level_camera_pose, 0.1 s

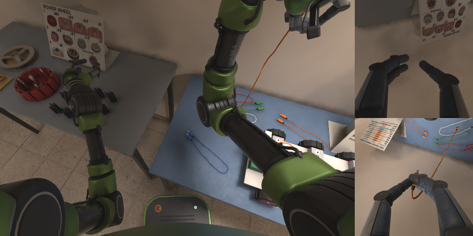R 304 225 376, 60 72 35, -80 55 25, 0, tips 0 -11 145, 12 -2 143, -12 12 146. L -358 493 538, 1 27 96, -91 -40 12, 21, tips 0 20 145, 12 -18 146, -12 -19 147. Base. Head -1 60. Camera 1647, 0 87 50, 100 0 0
R576556344560572535420555525000t500500500i500500500m500500500 L411623384501527596409460512021t500500500i500500500m500500500 B500500500 E500500

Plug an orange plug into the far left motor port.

Rt500508497m500485493 Lt500499500i500501500
